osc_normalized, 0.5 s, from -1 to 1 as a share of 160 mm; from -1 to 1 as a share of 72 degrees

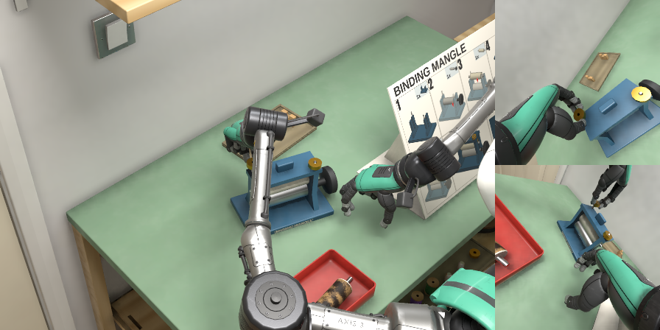R 434 18 883, 0 1 -100, 96 29 0, 59, tips 15 10 124, 24 84 126, 6 84 125, -10 40 66, -21 39 60. L 636 140 964, 0 0 -100, -90 43 0, 19, tips 16 -31 123, 24 -65 126, 6 -66 125, -10 -43 56, -22 -41 51. Base. Camera -108 850 1967, 52 -49 -70, -68 -74 1

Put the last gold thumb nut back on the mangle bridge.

[0.000, 0.000, 0.000, 0.000, 0.000, 0.000, -0.24, 0.000, 0.000, 0.000, 0.000, 0.000, 0.000, 0.000, 0.000, 0.000, 0.000, 0.000, 0.000, 0.000, 0.000, 0.000, 0.007, 0.000, -0.011, 0.000, 0.000, 0.000, 0.89, -0.013, 0.037, 0.014, 0.005, -0.015, 0.002, 0.001, -0.012, 0.001, 0.000, 0.000, 0.000, 0.000, 0.000, 0.000, 0.000, 0.000, 0.000]
